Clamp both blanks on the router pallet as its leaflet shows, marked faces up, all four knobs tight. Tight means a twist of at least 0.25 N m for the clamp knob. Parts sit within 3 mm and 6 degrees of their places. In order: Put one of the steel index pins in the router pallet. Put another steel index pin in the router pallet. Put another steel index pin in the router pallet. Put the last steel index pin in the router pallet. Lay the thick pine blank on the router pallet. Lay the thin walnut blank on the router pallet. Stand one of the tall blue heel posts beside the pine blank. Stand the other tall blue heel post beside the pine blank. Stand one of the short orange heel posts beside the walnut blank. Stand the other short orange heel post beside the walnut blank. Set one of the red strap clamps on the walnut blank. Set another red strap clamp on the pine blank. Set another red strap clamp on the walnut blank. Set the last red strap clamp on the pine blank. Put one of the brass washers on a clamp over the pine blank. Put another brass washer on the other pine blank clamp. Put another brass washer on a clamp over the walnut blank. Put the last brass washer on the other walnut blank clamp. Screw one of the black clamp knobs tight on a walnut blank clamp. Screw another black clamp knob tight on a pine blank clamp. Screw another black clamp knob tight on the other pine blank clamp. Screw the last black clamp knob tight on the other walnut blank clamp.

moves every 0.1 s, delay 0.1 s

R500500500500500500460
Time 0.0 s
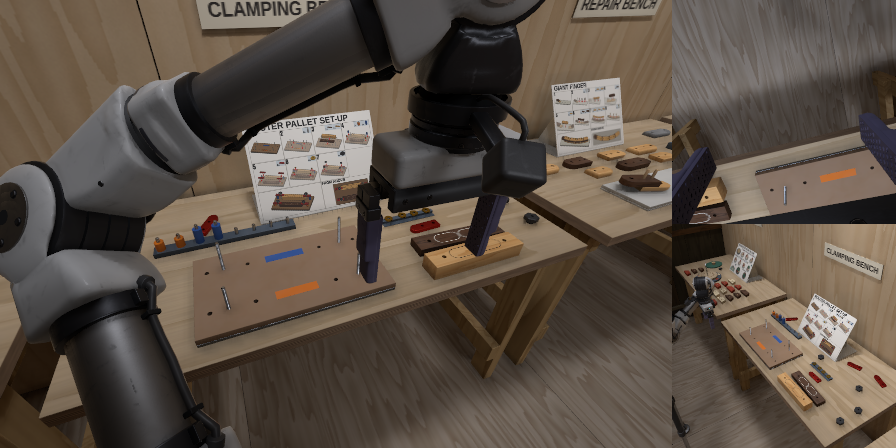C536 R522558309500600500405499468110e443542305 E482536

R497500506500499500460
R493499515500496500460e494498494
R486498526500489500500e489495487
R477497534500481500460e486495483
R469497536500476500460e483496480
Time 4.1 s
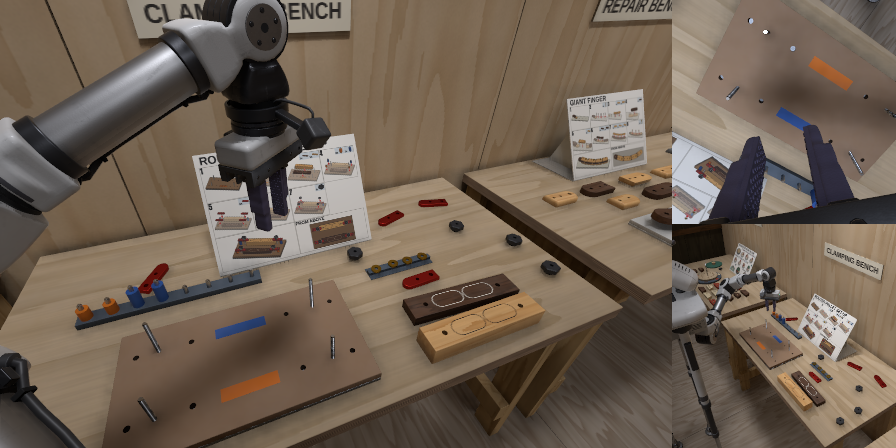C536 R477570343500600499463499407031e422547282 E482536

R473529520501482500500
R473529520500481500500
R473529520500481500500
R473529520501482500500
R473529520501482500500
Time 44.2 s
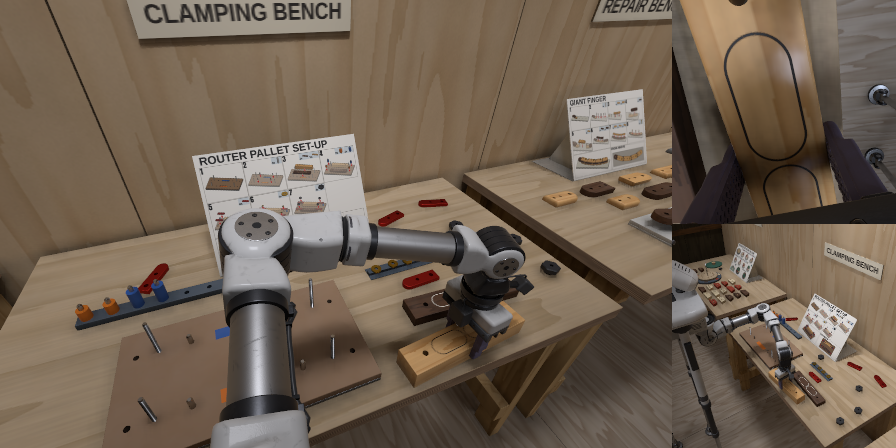C536 R563644345500600500544500410056e474571330 E482536

R499470500
R498462500
R492461501
R486465502
R484475502
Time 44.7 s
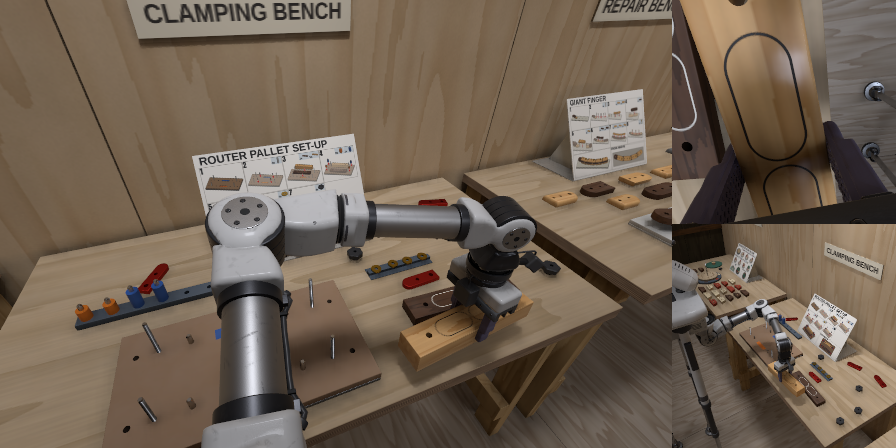C536 R561628345500600500543500410056e472563328 E482536

R486484502
R492493501
hold
R500499500
hold
R499498500
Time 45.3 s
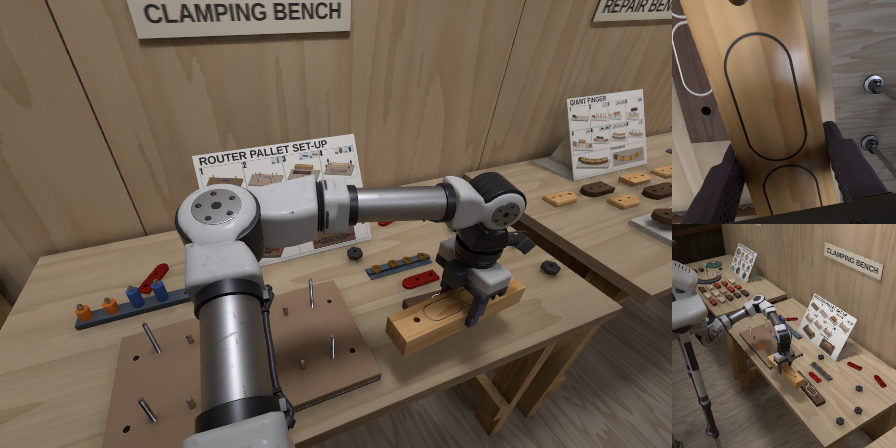C536 R556621345500600500544500410056e467560326 E482536

R491494501e492503498
R481489503e484500494
R468486505
R459485506500501500500
R452488507
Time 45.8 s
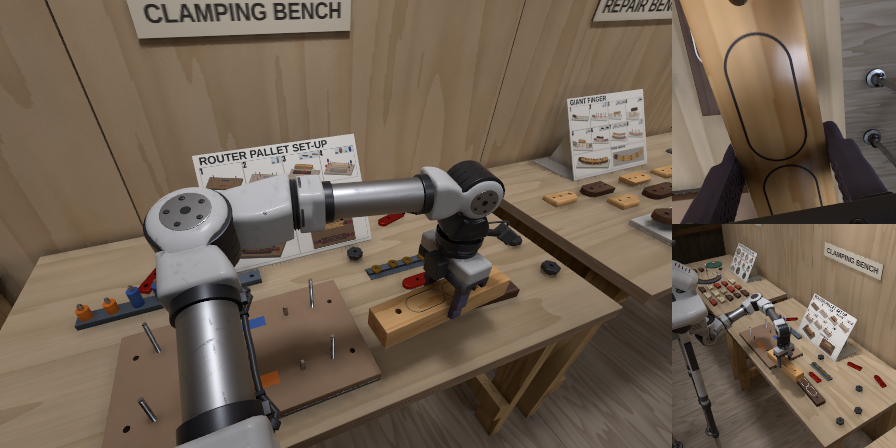C536 R546616347500600500543500410056e460559323 E482536

R449490508500501501500
R448492508
R448494507500501500500
R448495507
R448495508500501500500
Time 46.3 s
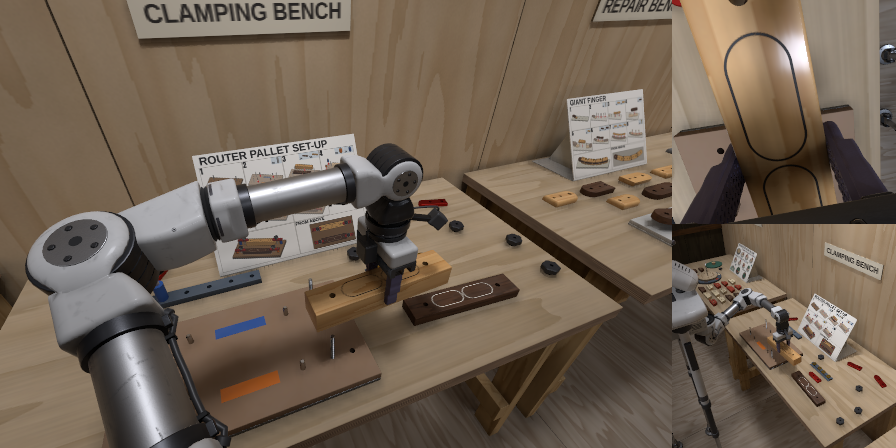C536 R515612352501600500541500409056e436560307 E482536

R449494508500502501500
R449494508
R448494508
R448495507500501500500
R448495507
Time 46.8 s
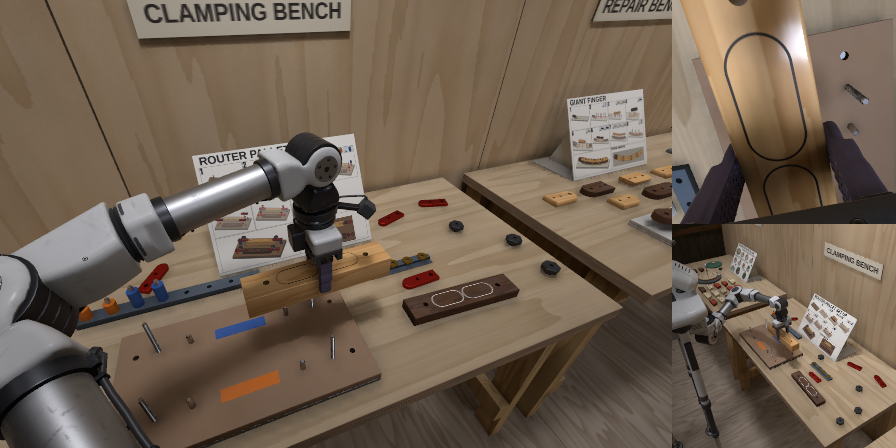C536 R487609356500600500539500408056e423562293 E482536

R449495508500501501500
R449496508500501501500
R448498507500501500500
R449504507500501500500
R451511507
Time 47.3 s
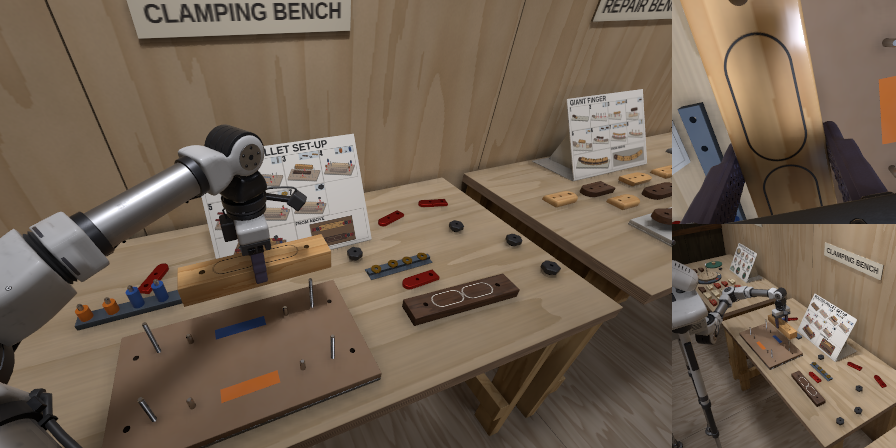C536 R462608360501600500537500407056e417564283 E482536

R459521506500501501500
R467529505
R480528503
R491522501500500500500
R498511501
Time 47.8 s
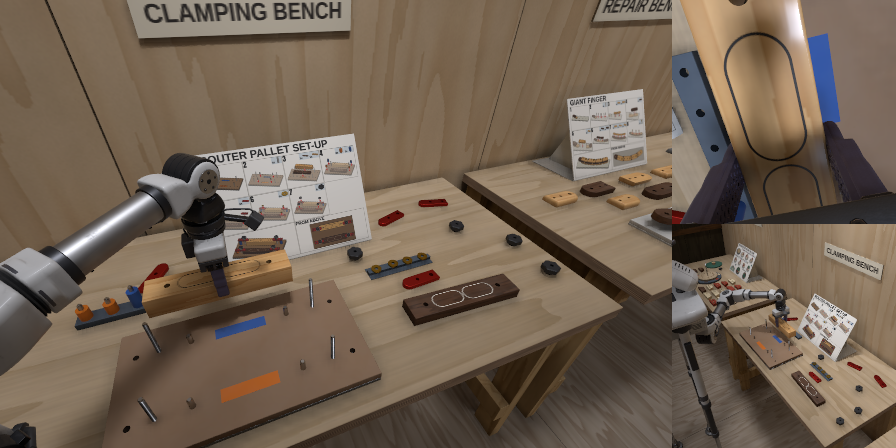C536 R444621362500600500536500407056e413571278 E482536

hold
R500499500
hold
R502499499
R509500495
R515501490
